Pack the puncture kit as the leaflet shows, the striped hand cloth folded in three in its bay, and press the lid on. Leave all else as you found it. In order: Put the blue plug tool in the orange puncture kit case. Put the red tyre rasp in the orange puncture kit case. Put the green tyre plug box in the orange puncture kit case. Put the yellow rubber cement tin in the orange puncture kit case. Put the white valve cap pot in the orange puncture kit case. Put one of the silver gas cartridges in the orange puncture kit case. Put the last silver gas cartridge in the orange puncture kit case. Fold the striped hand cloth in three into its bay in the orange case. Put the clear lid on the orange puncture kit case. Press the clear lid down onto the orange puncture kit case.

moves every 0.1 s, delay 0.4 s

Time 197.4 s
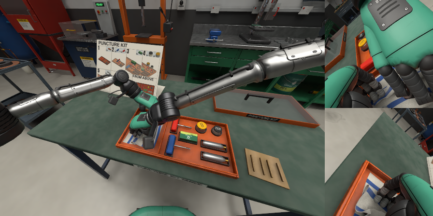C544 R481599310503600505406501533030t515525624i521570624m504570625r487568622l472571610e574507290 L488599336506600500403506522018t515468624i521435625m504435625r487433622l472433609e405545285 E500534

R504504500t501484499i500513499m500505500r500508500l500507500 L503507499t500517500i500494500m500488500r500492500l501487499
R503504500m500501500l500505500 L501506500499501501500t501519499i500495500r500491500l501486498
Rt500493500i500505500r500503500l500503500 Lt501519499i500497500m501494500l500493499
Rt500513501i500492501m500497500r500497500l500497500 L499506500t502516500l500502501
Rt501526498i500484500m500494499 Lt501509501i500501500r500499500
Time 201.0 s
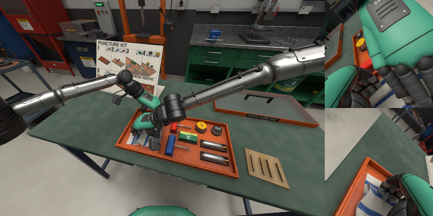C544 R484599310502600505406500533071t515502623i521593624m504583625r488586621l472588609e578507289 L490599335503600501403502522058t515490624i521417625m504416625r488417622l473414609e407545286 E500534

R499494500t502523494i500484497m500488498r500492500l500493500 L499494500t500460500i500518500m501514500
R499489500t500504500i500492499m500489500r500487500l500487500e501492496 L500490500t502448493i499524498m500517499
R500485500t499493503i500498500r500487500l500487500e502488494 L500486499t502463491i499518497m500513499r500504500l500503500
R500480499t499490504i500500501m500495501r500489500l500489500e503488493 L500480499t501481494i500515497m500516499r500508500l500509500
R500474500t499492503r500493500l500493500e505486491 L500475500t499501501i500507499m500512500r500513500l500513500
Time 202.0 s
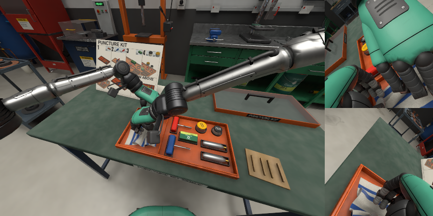C544 R484589309501600505406499533016t516533622i521564624m504563624r488563622l472565609e579501285 L489590335503600500403503522005t517455618i520439622m504430624r488423622l472422609e406541285 E500534

Rl502502499 Lr500490499
hold
R499501500t500506500i500497500m500497500r500497500l500499500 L499500500t500494500i500503500m500504500r500504500l500506501
R494504502501500502500t500510500i500491500m500491500r500491500l500492500 L497504501t500487500i500509500m500510500r500511500l500508501e498498499
R490509504501500503500t500502500i500499500m500499500r500494500l500494500 L495509502i500511500m500512500r500511500
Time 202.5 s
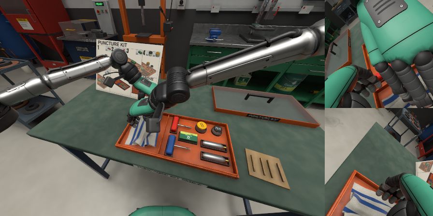C544 R484581309501600505406500533060t515510624i521585625m504585626r487585622l472586610e582499283 L490582335503600500403503522062t515491625i521414626m504414625r488417622l472411609e406539286 E500534

R492516503t501511499i500494500m500497499r500495500l500495500e489505507 L496515502t500496500i500502500m500501500r500504500l500504500
R497521500t500501500i500498500m500497500e490504506 L499520501t501483497i499509499m500505499r500502500l500505500
R501522499t500503500i500495500m500495500r500495500l500496500e493504505 L500521500t500499500i500503500m500503500
R502520498t500501500i500495500m500495500 L500520500t501488498i500509499m500507499
R501517498t500505500i500496500m500499500 L499517500t499507501i500499500m500501500r500501500
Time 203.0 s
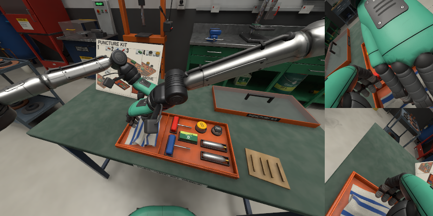C544 R482583310499600506406497533049t515515624i521580625m504580626r487579622l473580609e580499284 L488584335503600500403503522051t515485625i521419626m504419625r488420622l472416609e406538286 E500534

R500514499t502522495i500489498m500495499 L499515499
R500511500t500503500i500497500m500499500 L499511499
R500508501t499495501i500502500m500498500 L500508499
R501507500 L500506500
R501505500 L500505500
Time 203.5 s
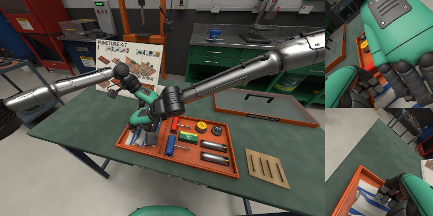C544 R481594310499600506406497533040t515520624i521574625m504575625r488574622l473577609e577503287 L488594336503600500403503522034t516475623i521426625m504425625r488422622l472421609e406543285 E500534

R500504500 L500503500
R500503500t500496500i500502500m500503500r500502500l500502500 L500504499t500503500i500497500m500497500r500497500l500497500
R502503499t501494500i500503500m500504500r500503500l500503500 L501504499t500504500l501496500
R504503499i500502500m500502500l500502500 L502504499t500504500
R505503499t501489500i500505500m500505500r500506500l500505500 L503504499t501507500i500497500m500496500r500497500l501496500
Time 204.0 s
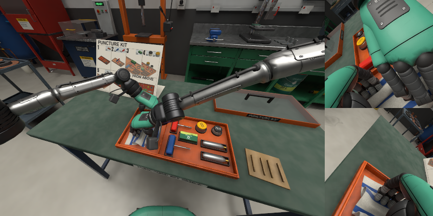C544 R482598310499600506406497533036t515522624i521573625m504573625r488574622l473576609e577506289 L488598336503600500403503522044t515483624i521423625m504424625r488423622l472421609e406545285 E500534

R505503500t501491500i500502500m500502500r500502500l500502500 L503504499m500497500l500496500
R505502500t501485500i500507500m500507500r500507500l500506500 L503504499t501509500i500495500m500495500r500495500l501495500
R505502499499500499500t502490500i500502500m500502500r500502500l500501500 L503504500t501507500i500498500m500498500r500498500l500496499
R505503499t502485500i500507500m500507500r500507500l500506500 L503505499t501511500i500494500m500494500r500494500l500494498
R505503499t503486500i500506500m500506500r500506500l500505500 L502505499r500496500
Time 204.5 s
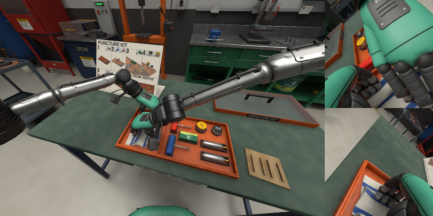C544 R482599310499600506406497533043t514519624i521577625m504577625r487578622l473580609e577507289 L489599336503600500403503522051t515486624i521420625m504420625r488419622l473416609e406545286 E500534

Rt503486500 L501504499t500509500l500497500
Rl500502500 L500504500i500499500l500501501
Ll500503501
Rt502502500i500497500m500499500r500495500l500496500 Lt499504500
Rt501513501i500493500m500497500r500493500l500494500
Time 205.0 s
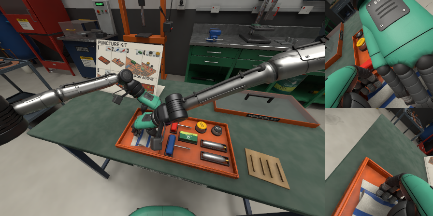C544 R485599310500600505406498533064t513507624i521585625m504585625r487586622l472588609e578506289 L491599335502600500403502522066t516494624i521413625m504413625r488413622l473408608e407545286 E500534

Rt502521500i500490500m500494500 Lt499503500
Rt502520500i500491500m500494500r500496500l500497499 Lt499501500i500502500r500501500l500502501
Rt502512499m500494500r500495500l499497499 Lt499493500i500504500m500502500r500506500l500506501
Rt502506499i500495499m500494499r500492500l500493500 Lt500486500i500507500m500503500
Ri500496500m500494500r500491500l500492500 Lt500482500i500508500m500505500l500505500
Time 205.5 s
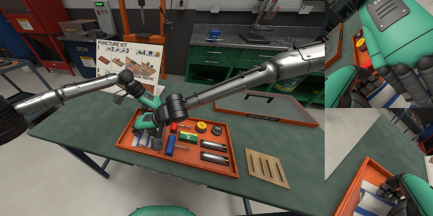C544 R485599310500600505406498533066t514504624i521584625m504586625r487584622l473585611e578506289 L491599335502600500403502522070t516497624i521412625m504412625r488412622l473410609e408545286 E500534

Rt501501500r500493500l500493500 Lt500487500m500504500r500504500l500505500
Rt501500500m500497500r500495500l500495500 Lt500493500i500504500m500505500r500505500l500506500
Rm500498500r500497500l500497500 Li500503500m500505500r500507500l500508500
Rt501499501i500499500m500498500r500497500l500498500 Li500503500r500506500
Rl500498500 Lt500499500m500503500r500505500l500506500
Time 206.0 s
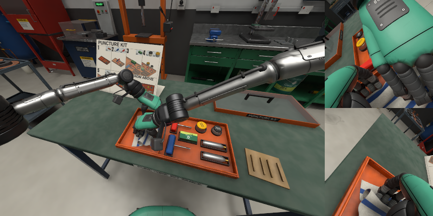C544 R485599310500600505406499533040t514520624i521573625m504577625r487574622l473576609e579506288 L491599335502600501403502522057t515489624i521419625m504415625r488418622l473415609e407545286 E500534

Lm500502500r500504500l500506500
Ri500499500m500499500r500498500l500498500 Li500501500m500502500
Rt501500500 Lr500502500
Rm500499500 Ll501504500
R500502501m500499500l500499500 L499504500i500501500m500501500r500501500
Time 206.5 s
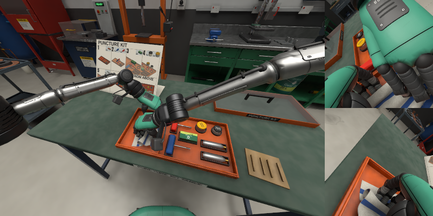C544 R485599310500600505406498533037t514520624i521571625m504573625r487568622l473570609e579506288 L491599335503600501403502522046t515484625i521424625m504421625r488426622l472421609e407545286 E500534

R500501501 L499503500
R500500501 L499502500
R500499500 Lr500501500l500503500
R499499500 L499501499
R499499500 Li500501500
R500498500r500499500 L500500500m500501500l501502500
R500497500 L500499500
R500496500e499495498 L500497500t500499500
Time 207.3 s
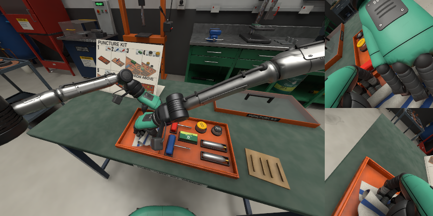C544 R485598309500600505406498533036t515520624i521570625m504571625r487566622l472568609e579506288 L491598335503600501403503523044t515484624i521425625m504424625r488430622l472426609e407545286 E500534

R500494500e500493497 L500495499r500501500l500501500
R501490500e501490495 L500490499t500499500i500501500l500501500
R501484501 L500484500
R501479500i500503500m500502500r500506500l500507500 L500477500t500499500m500501500l500501500e499488501
R501475499t500494500i500509500m500508500r500514500l500513500 L499473500t500503500i500494500m500496500r500489500l500490500e498486500
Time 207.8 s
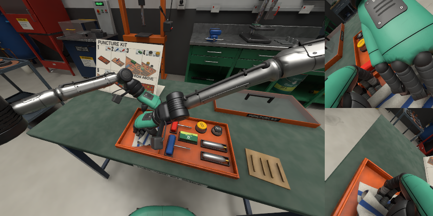C544 R485597309500600505406498533036t515520624i521570625m504571625r487565622l472568609e579504287 L491597335503600500403503522043t515483624i521426625m504425625r488430622l473428609e407544286 E500534

R500475498t500489500i500514500m500513500l500518500 L499474499t500508500i500488500m500490500r500487500l500486500e499488500
R499478498t500487500i500513500m500513500r500516499l500515499 L501477499t500511500i500486500m500488500r500486500l501486500
R500487499 L501485500i500491500m500491500r500489500
R500495499
hold
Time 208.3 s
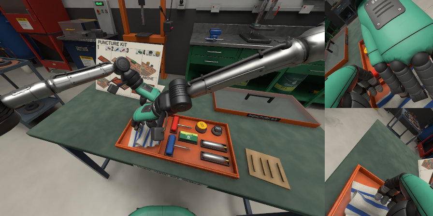C544 R485586309499600505406498533044t515517624i521576625m504576625r487575622l472578610e580499284 L490587335503600500403503522045t515484625i521424625m504423625r488425622l472423609e406540286 E500534

hold
Ll500499500
hold
Rt500504500i500498500m500498500r500498500l500497501 Lt500498500i500502500m500502500r500501500l499500500
R498503500500496500500t500507500i500495500m500495500r500494500l500493500 L496503500500497500500t500495500i500505500m500505500r500505500l499505500
R495508500500490499500i500495500l500494500 L490507500500493501500i500505500
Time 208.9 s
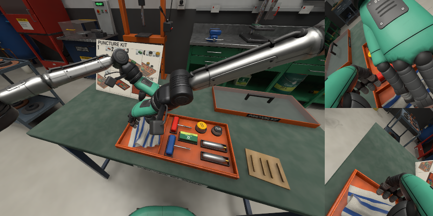C544 R485582309500600505406498533066t515506624i521587625m504587625r487587621l472589609e582497282 L491582335503600500403503522066t515494624i521412625m504412625r488412622l473412609e407538286 E500534

R495513499500487499500t500505500i500495500m500495500r500495500l500496500 L486513501500491501500t500496500i500505500m500505500r500505500l500504500
R496517498500488499500t500505500i500495500m500495500r500495500l500495500 L486517502500491501500t500496500i500505500m500505500r500505500l500504500
R498519499500492499500i500495500m500495500r500495500l500495500e497516509 L490519501500494501500t500496500i500505500m500505500r500505500l500505500
R499519500t500504500i500495500m500495500r500495500l500495500e495508506 L496519500t500496500i500505500m500505500r500505500
R500518501t500504500i500495500m500495500r500495500l500495500e495504504 L500518499t500496500i500505500m500505500r500505500l500504500
R500516501t500504500i500495500m500495500r500495500l500495500e495505504 L500515500t500496500i500505500m500505500r500505500l500505500
